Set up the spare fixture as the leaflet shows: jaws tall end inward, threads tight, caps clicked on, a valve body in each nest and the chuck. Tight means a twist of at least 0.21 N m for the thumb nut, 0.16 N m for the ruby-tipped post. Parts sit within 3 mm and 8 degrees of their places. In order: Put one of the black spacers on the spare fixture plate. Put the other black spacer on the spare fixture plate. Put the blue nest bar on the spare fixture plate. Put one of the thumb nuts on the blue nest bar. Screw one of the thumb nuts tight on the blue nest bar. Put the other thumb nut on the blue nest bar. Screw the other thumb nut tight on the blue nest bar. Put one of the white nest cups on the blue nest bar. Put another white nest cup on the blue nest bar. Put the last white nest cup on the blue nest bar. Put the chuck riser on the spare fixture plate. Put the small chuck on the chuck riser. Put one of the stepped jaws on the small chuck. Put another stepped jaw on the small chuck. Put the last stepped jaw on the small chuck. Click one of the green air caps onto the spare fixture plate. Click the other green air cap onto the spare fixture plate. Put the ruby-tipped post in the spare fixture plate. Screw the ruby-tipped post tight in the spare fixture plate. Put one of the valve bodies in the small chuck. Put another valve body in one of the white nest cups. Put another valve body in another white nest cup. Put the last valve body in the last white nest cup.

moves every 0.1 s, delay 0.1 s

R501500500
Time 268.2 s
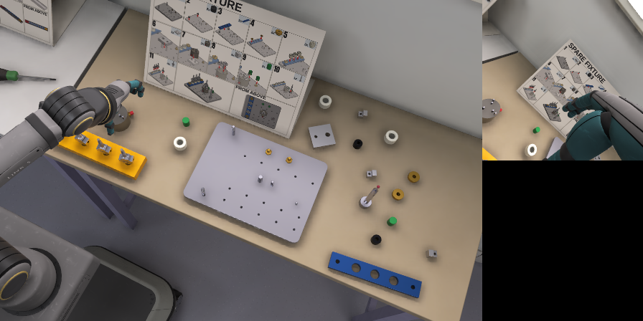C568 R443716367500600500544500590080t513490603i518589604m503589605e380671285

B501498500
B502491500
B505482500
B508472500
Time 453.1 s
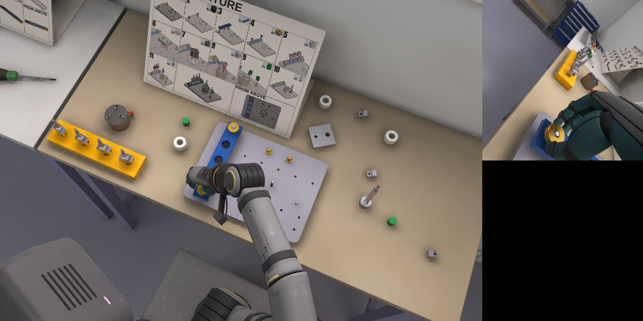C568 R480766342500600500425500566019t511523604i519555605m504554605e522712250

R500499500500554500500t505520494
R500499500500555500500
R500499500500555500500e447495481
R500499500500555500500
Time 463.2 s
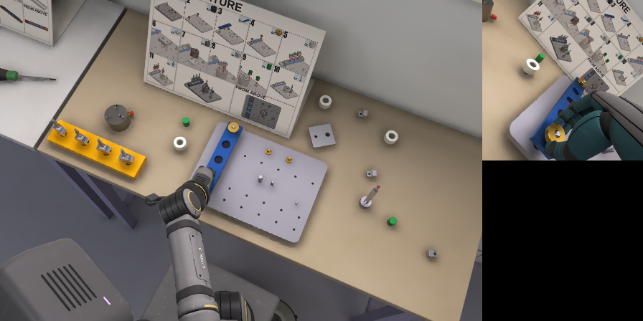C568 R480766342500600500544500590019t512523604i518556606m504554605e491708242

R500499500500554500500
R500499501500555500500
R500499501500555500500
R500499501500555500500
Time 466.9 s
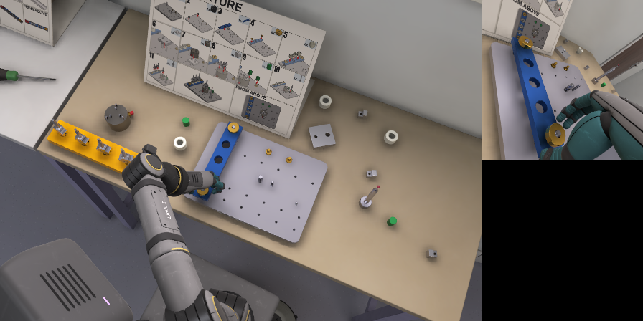C568 R480766342500600500597500526040t513513605i518566605m503566605e485702264

R502499500500436500500
R501499500501436500500
R501499500501436500500
R501499501501436500500
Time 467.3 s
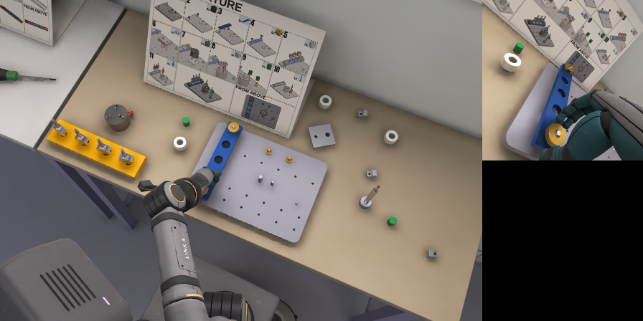C568 R480766342500600499556501583040t513513605i518566605m503566605e488706245

R501500501500437500500
R502500501500437500500e561508504
R502500501500437500500
R502500501500436500500
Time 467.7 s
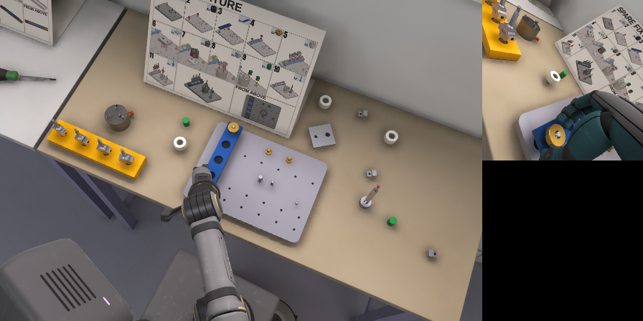C568 R480766342500600500488500599040t513513605i518566605m503566605e503709240

R502501501500436500500
R501501501500436500500e556511545
R501501501500436500500
R501501501500436500500
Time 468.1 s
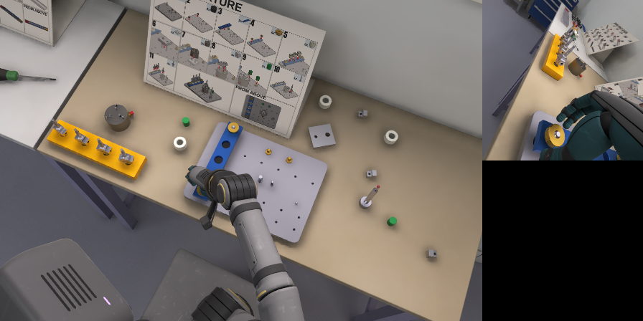C568 R480766342500600500426500567040t513513605i518566605m503566605e523712250

R501501501500436500500
R501500501500436500500e523514565
R500500500500436500500
R500500500500436500500
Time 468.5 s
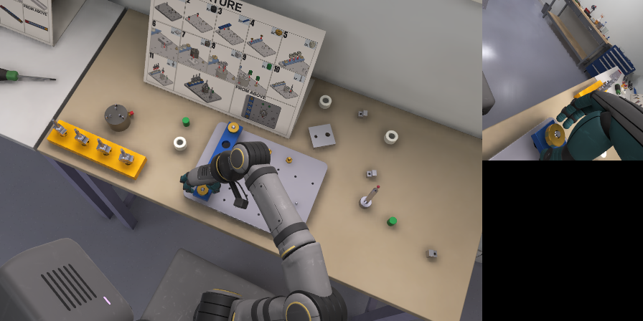C568 R481766342500600500400500493040t513513605i518566605m503566605e536717274

R500501500500443500500
R500500501500455500500
R500500501500471500500
R500500500500485500500
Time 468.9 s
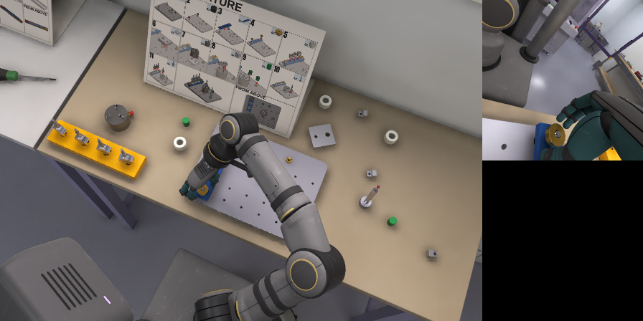C568 R480766342500600500419500441040t513513605i518566605m503566605e536722291

hold
hold
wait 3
Rt500506500i500495500m500495500
hold
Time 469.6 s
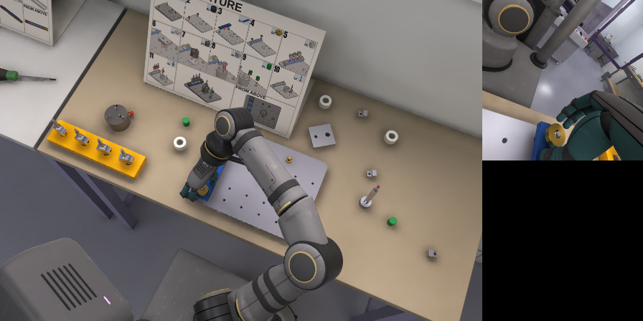C568 R480766342500600500422500437040t513513605i518566605m503566605e536722292

Rt500506500m500495500
Rt500505500i500496500m500495500
Rt500505500i500496500m500495500
Rt500505500i500496500m500495500
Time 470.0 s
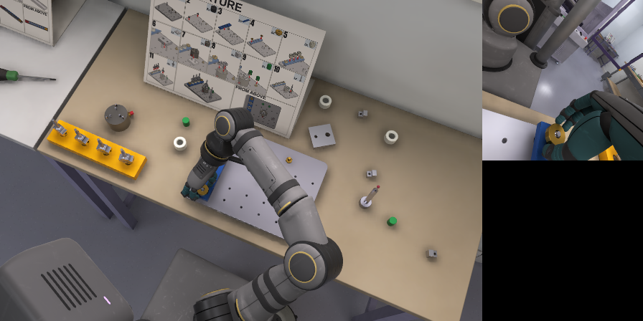C568 R480766342500600500422500437027t513520605i518560605m503559605e536722292

Rt500503500i500496500m500495500
Rt500500499i500501500m500495500
R500500500500504500500t500509498i499496499m500498499
R501500500500511500500t502525491i499485495m500493496
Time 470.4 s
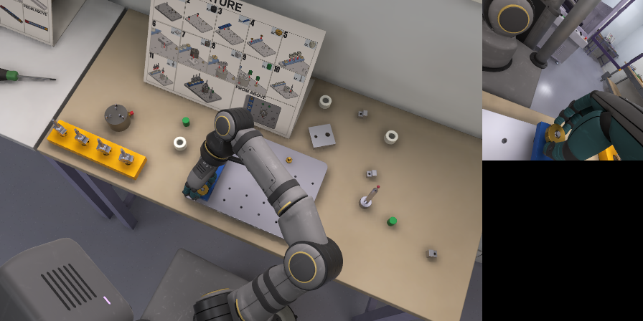C568 R480766342500600500422500437023t513521605i518558605m503555606e536722292

R501500500500522500500t503532487i499481493m501491495
R501500500500533500500
R500499500500542500500i499481493m501491496
R500499500500547500500t506531486i499480493m500490496
